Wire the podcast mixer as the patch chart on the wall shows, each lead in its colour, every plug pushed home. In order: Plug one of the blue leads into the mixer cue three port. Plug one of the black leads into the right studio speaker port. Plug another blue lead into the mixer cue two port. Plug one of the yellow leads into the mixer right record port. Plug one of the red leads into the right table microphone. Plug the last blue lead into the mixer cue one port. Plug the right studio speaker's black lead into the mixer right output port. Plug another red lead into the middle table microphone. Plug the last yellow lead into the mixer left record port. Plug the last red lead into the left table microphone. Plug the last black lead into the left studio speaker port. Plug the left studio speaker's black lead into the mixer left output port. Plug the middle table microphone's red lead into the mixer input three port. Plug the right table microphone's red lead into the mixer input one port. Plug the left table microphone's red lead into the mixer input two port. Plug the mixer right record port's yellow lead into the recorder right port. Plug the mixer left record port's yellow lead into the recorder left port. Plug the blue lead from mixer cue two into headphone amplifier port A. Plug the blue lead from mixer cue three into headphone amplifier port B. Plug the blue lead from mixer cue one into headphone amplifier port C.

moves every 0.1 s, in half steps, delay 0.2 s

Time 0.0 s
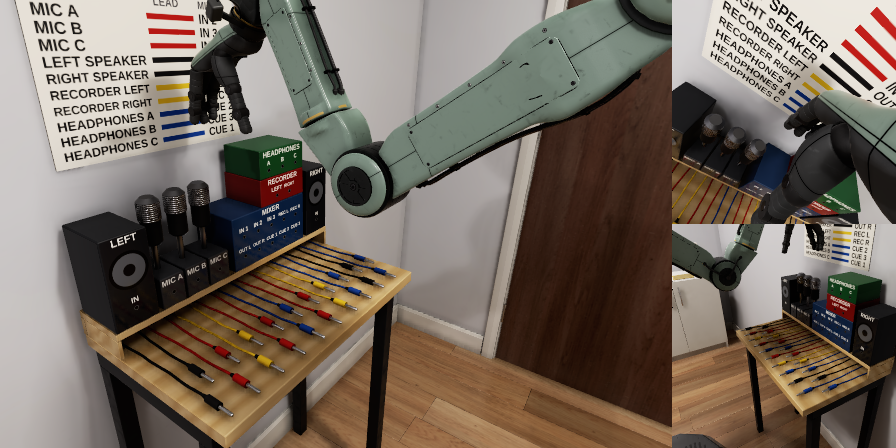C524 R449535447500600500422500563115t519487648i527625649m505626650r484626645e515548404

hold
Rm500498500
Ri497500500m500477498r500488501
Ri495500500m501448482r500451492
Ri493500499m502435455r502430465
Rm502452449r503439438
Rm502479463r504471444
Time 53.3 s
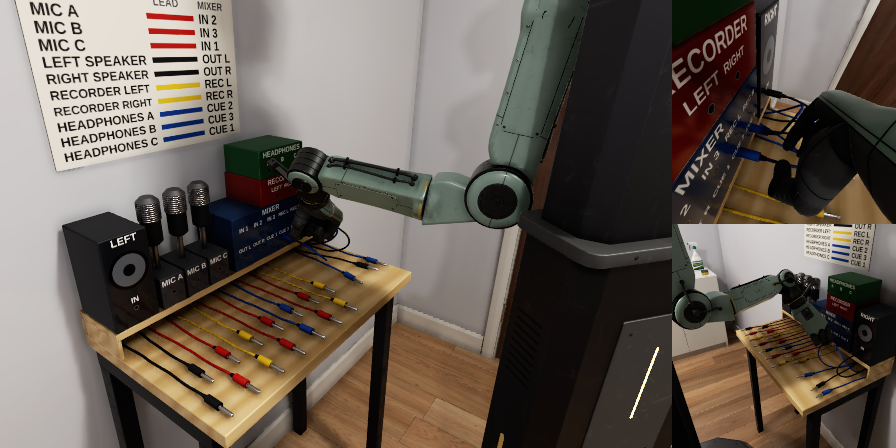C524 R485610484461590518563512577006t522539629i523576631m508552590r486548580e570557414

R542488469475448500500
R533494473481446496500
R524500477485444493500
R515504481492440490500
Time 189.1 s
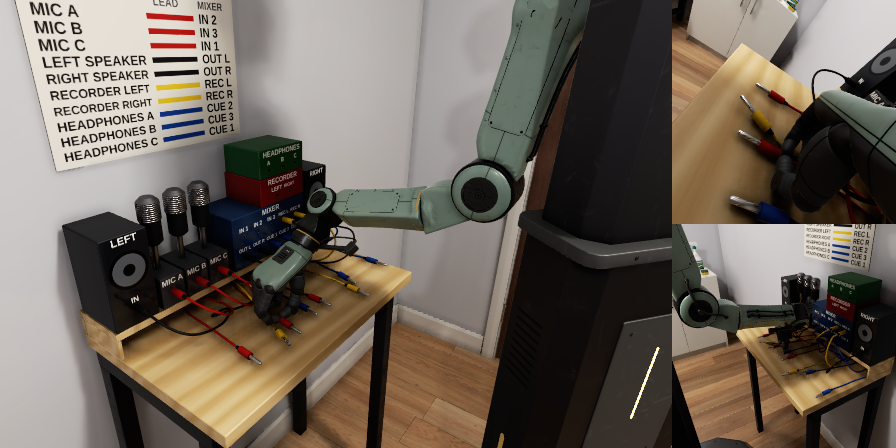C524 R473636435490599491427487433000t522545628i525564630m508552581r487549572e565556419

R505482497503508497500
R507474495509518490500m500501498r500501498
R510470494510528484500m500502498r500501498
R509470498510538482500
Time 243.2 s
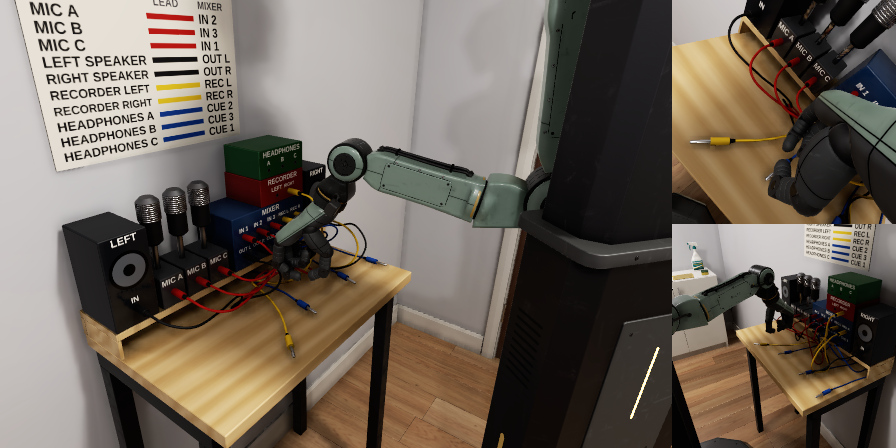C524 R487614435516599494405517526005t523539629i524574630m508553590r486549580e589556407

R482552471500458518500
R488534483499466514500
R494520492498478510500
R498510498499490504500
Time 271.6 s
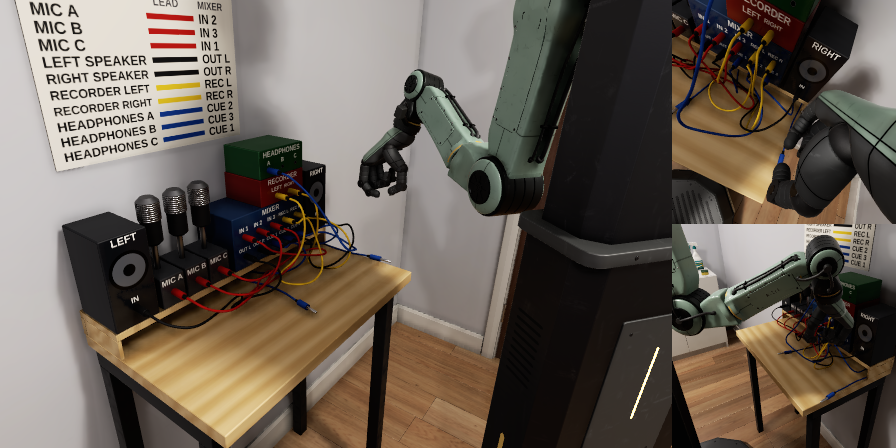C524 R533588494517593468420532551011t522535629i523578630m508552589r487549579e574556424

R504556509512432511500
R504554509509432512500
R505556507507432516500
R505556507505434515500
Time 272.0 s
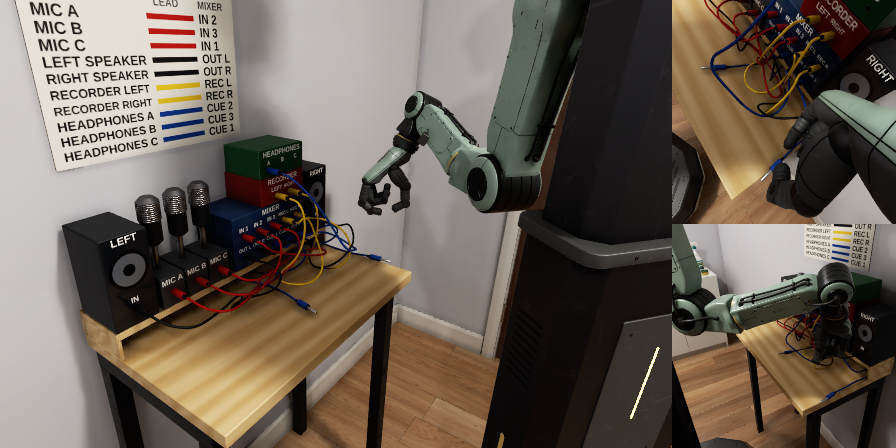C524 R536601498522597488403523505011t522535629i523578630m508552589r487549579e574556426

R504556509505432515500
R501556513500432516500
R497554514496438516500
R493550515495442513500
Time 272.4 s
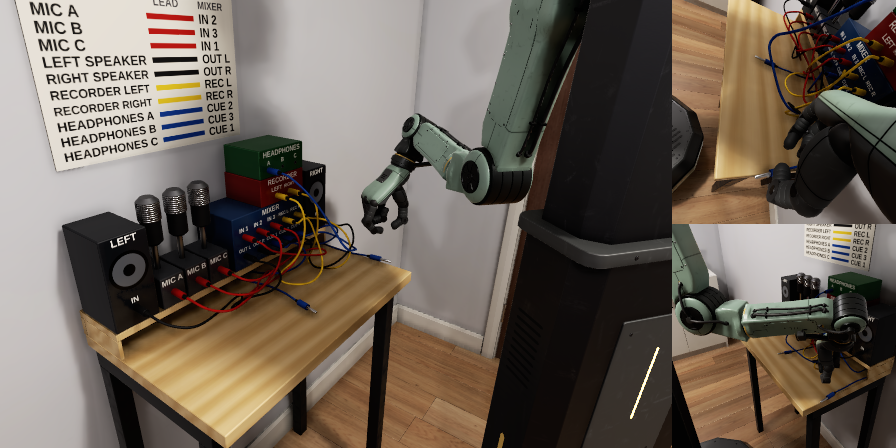C524 R536613500513599501411512456011t522535629i523578630m508552589r487549579e572554433

R487546511493450511500
R484542509494458507500
R482538508495466505500
R484534509495478503500
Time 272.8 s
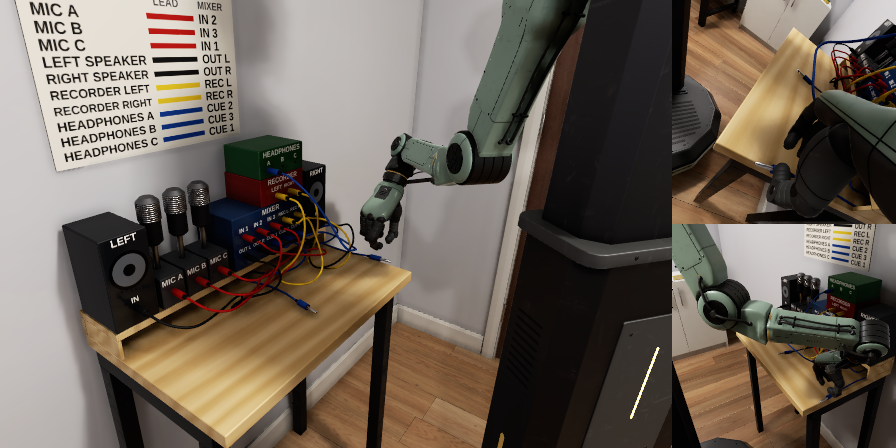C524 R534625503502600500438501421011t522535629i523578630m508552589r487549579e568549449

R481528510498488502500
R479520510
R479512510
R481506510
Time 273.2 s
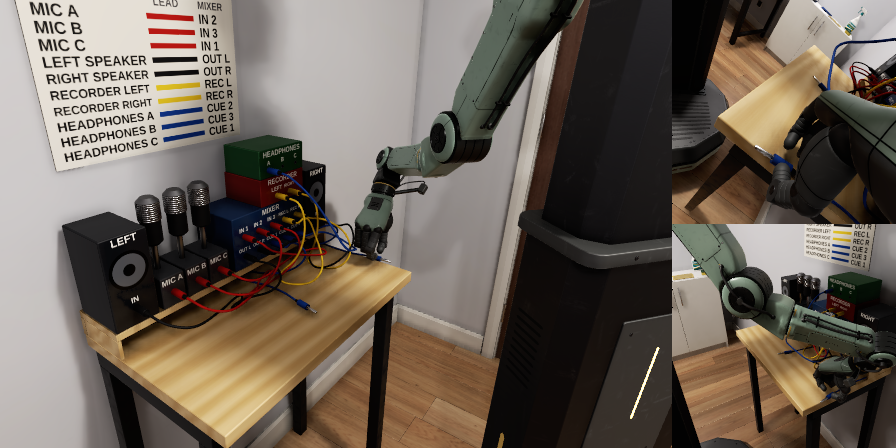C524 R530633505499600497454497411011t522535629i523578630m508552589r487549579e563543461

R484502509
R488500508
R492502506
R495500503
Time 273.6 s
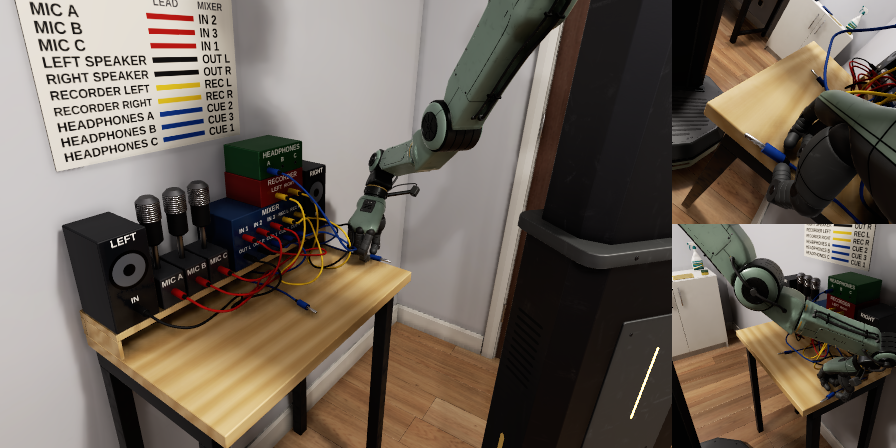C524 R526635507499600497455497411011t522535629i523578630m508552589r487549579e559539466

hold
hold
hold
R500504500
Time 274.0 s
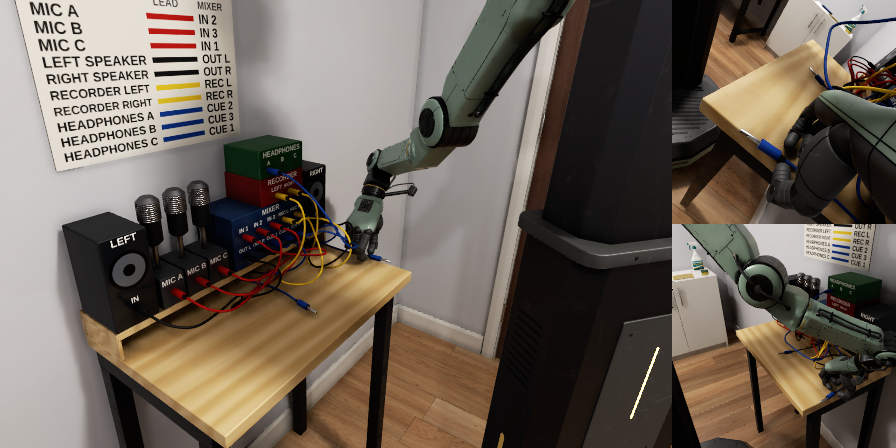C524 R525635507499600497455497411011t522535629i523578630m508552589r487549579e558538468

R498506498
R498504500
hold
R500500500
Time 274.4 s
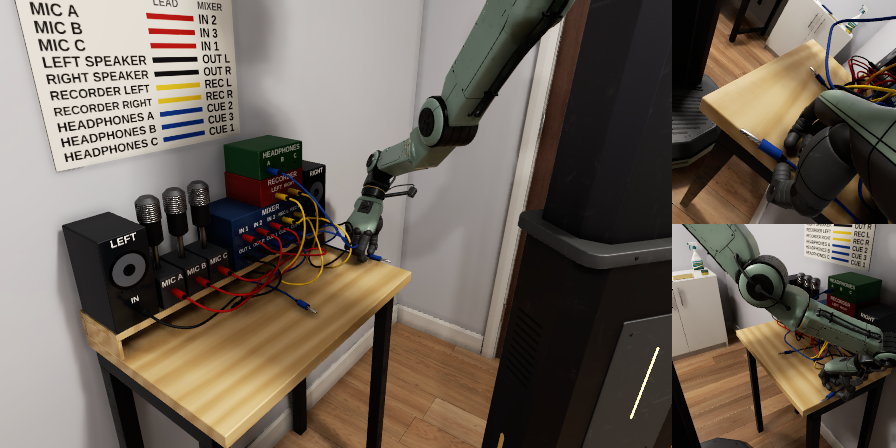C524 R524636507499600497455497411011t522535629i523578630m508552589r487549579e558537468

hold
Rt500501500i500498500
Rt500504500i500495500
hold
Rt500504500i500495500
Ri500495500
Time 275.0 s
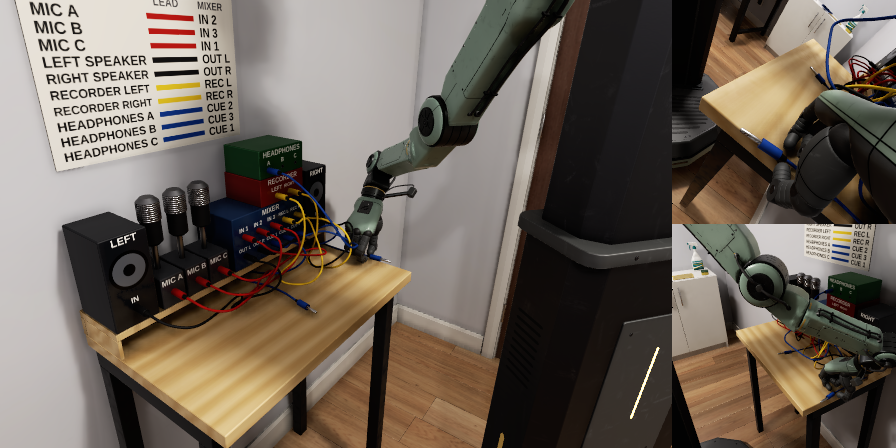C524 R524636507499600497455497411009t522536629i523576631m508552589r487549579e558537468

Ri500495500
Rt500502500i501495500
Rt500503500i501495500
Rt500504500i501495500
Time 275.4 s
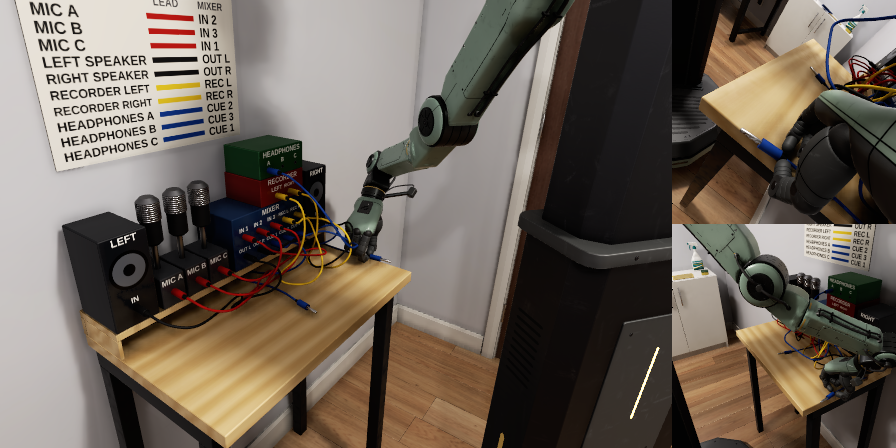C524 R524636507499600497455497411002t522540629i524570631m508552589r487549579e558537468

Rt500504500i500495500
Rt500500499i500499499
Rt501505497i501495497m500500499r500500499
Rt501509495i501492495m500500496r500500496
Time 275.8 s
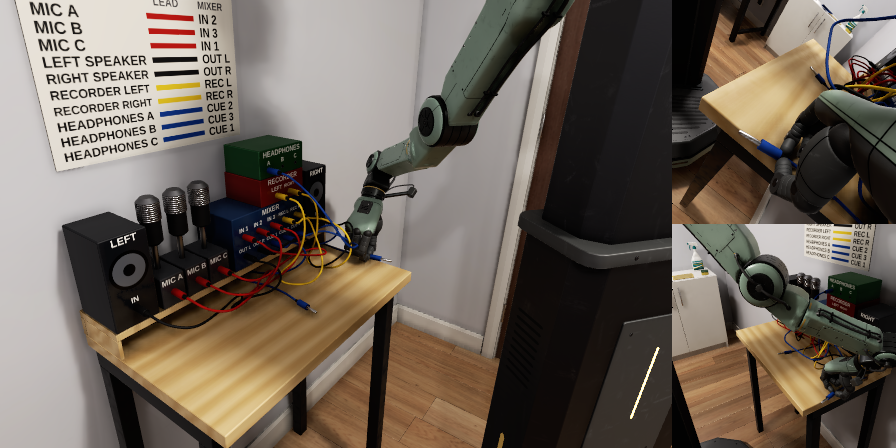C524 R524636507499600497455497411000t522542629i525565631m508552589r487549579e558537468

Rt502511495i502490495
Rm500500496r500500496
Rt501510496m500500496r500500497
R500494498m500500496r500500497
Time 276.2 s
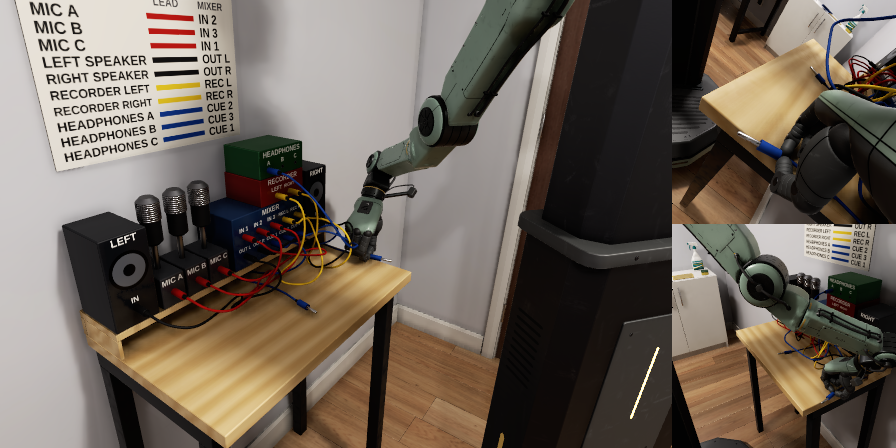C524 R524636507499600497455497411000t522544628i525564630m508553586r487549576e558537468

R503488497m500500496r500501497
R510486492m500500496r500501497
R517484488502502500500
R525484479504506499500m500500497r500501497
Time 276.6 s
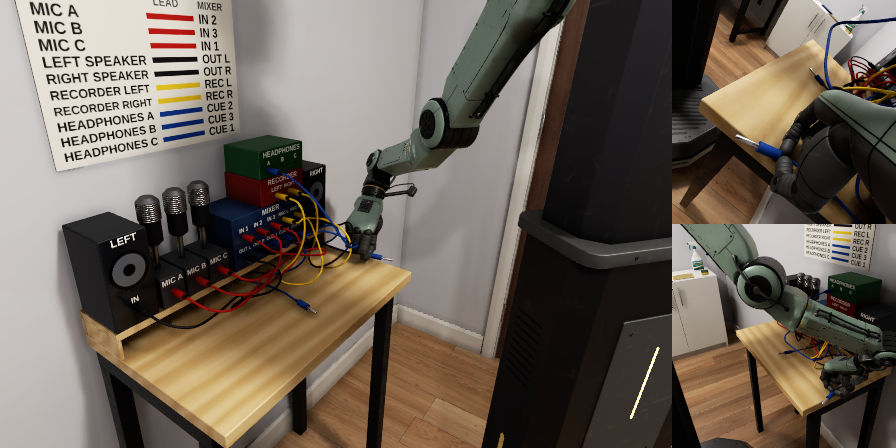C524 R525635507499600497455497411000t522544629i526564631m508553581r487549572e559539466

R533484471505508497500
R539488466507512495500m500501498r500501498
R537490463510516494500
R528488465510528492500m500501499r500501499
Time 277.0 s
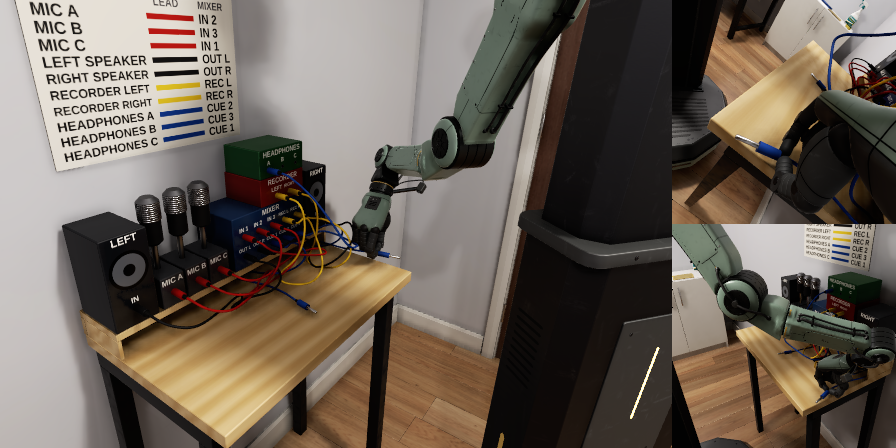C524 R530631503500600500451500413000t522544629i526564631m508553577r486550569e564546454

R519484471510540490500
R510480476509550490500
R501478480509560488500
R492474482509566488500
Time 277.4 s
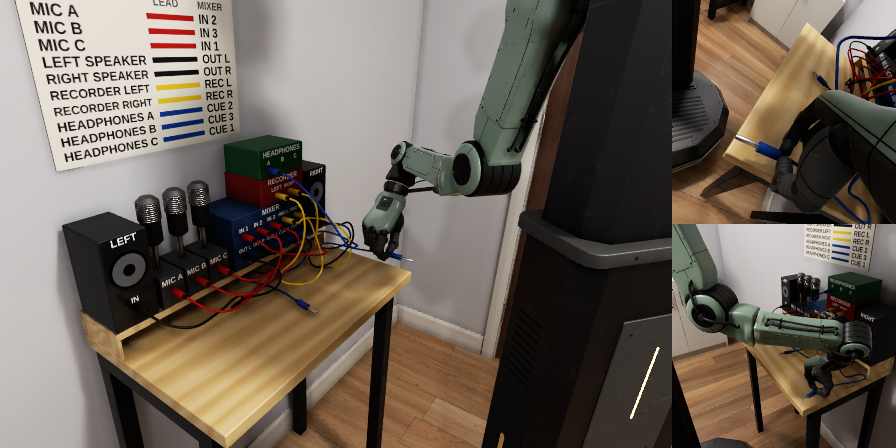C524 R537628496506600507434509425000t522544629i526564631m508554576r486551568e571554436

R488470483505566487500
R487464487501566488500
R484460488498568489500
R486460489496566489500
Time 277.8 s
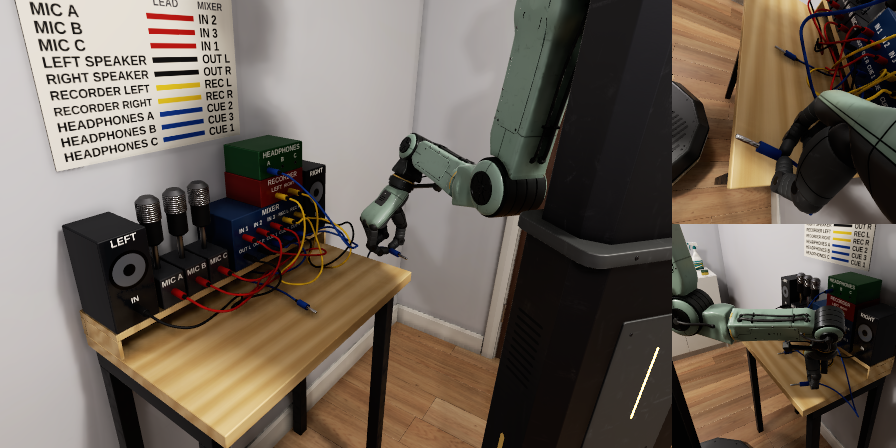C524 R536622491520598506409521465000t522544629i526564631m508554576r486551568e575556421

R486458491494566490500
R486458491494566492500
R486460489493564494500
R482458488491564496500
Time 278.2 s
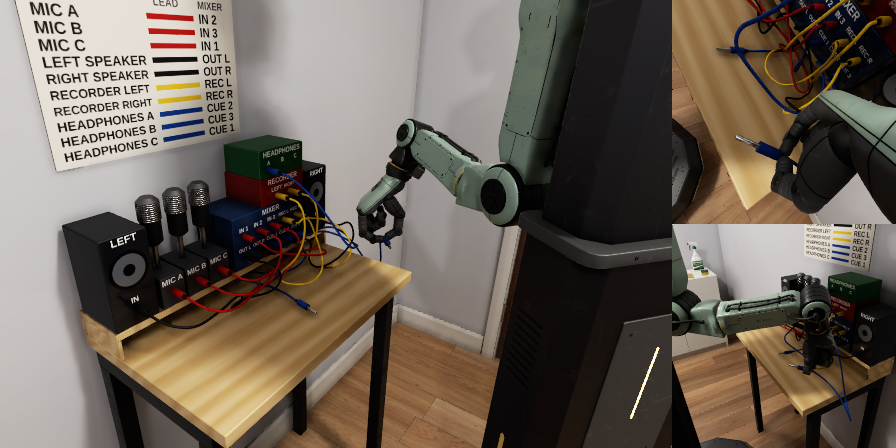C524 R533613488527596491405528514000t522544629i526564631m508554576r486551568e576557414

R476456486488564497500
R473454486488564499500
R469454485485564503500
R467454484485564505500
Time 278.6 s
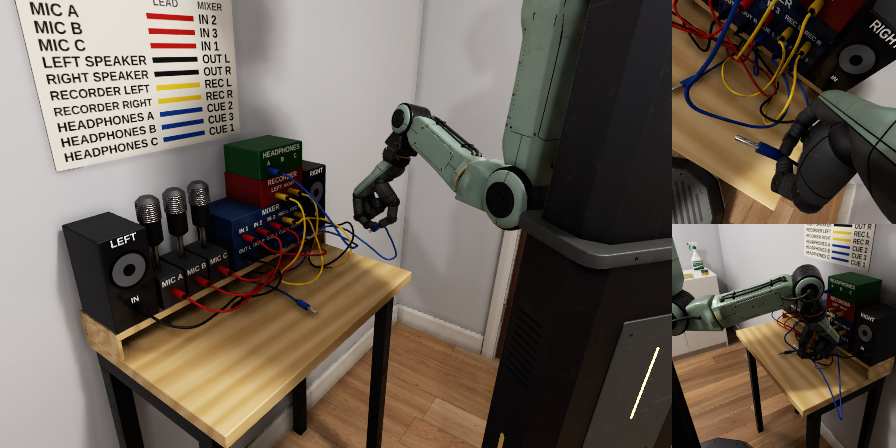C524 R529603485521594472424534555000t522544628i526564631m508554576r486551568e577557411

R463452481486564507500
R463452481488564509500
R463454481488562509500
R463456483488560509500
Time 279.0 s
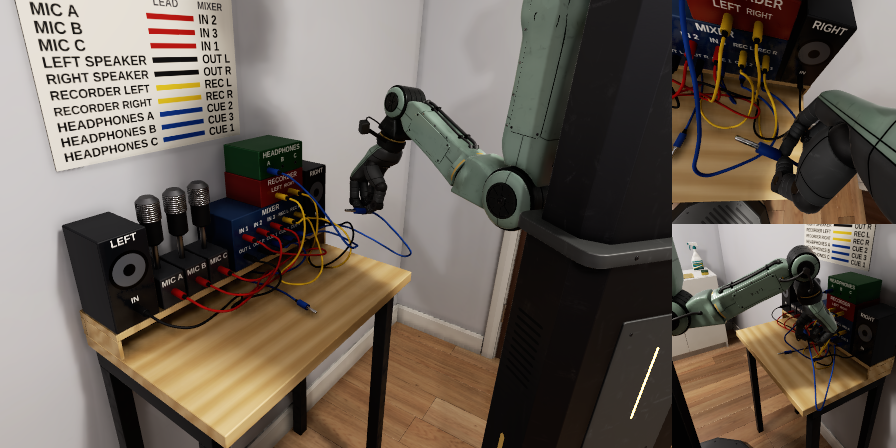C524 R520592481500590457457539581000t522544628i526564631m508554576r486551568e577557411

R461460483490560510500
R458462486493560511500
R455468490495558511500
R452474493495558511500
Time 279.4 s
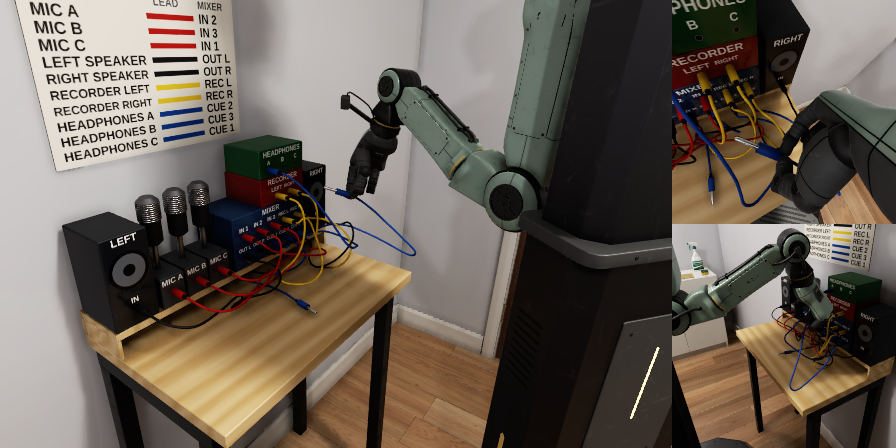C524 R511582477472585456496544590000t522544628i526564631m508554576r486551568e578557411

R445482498496560509500
R439488505498558510500
R442500509498550508500
R448510513499542506500
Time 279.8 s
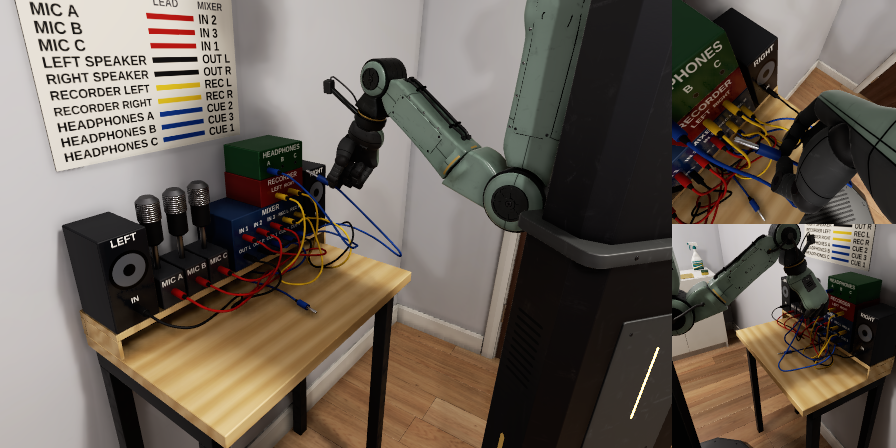C524 R499576476449581473532548582000t522544628i526564631m508554576r486551568e576557412

R456514513501530504500
R468516513502520502500
R479514512502514502500
R486512507500508502500
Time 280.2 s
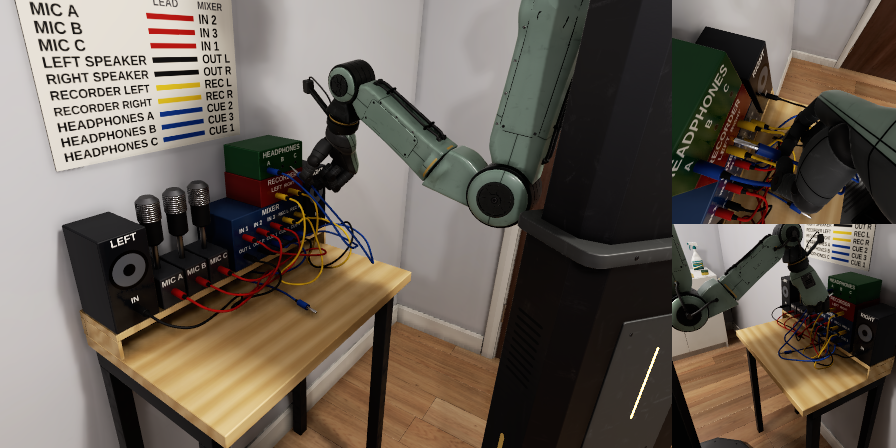C524 R487578479439579491554550568000t522544628i526564631m508554576r486551568e570557416

R493506503500504500500
hold
hold
hold
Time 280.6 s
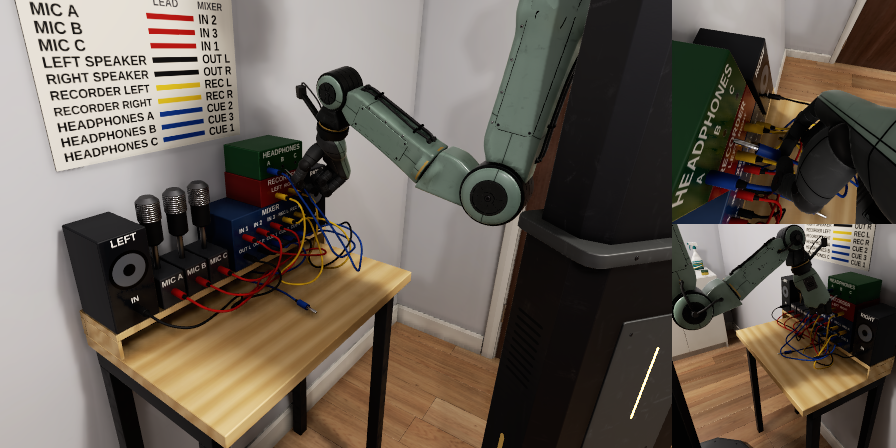C524 R483580481438578496559550564000t521545628i526564631m508554576r486551568e568556417

hold
hold
hold
hold
